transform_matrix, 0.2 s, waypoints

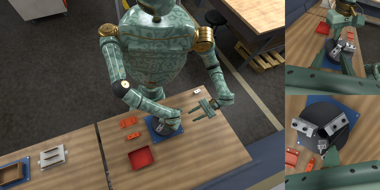R 412 105 127, -1 -1 -100, 46 89 -1, 0. L 358 251 196, 38 -78 -49, -90 -43 0, 42. Base. Camera 649 -25 1029, -45 -4 -89, -6 100 -1
right matrix: -0.889 0.458 -0.006 0.412 0.458 0.889 -0.008 0.105 0.001 -0.010 -1.000 0.127; gripper: 0.000
left matrix: 0.211 -0.901 0.380 0.358 -0.447 -0.435 -0.782 0.251 0.869 -0.005 -0.494 0.196; gripper: 0.042
base: 0.000 0.000 0.000

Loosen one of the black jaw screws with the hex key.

right matrix: -0.826 0.563 -0.007 0.394 0.563 0.826 -0.007 0.106 0.001 -0.010 -1.000 0.128
left matrix: 0.211 -0.900 0.380 0.357 -0.447 -0.435 -0.782 0.251 0.869 -0.005 -0.494 0.196; gripper: 0.041
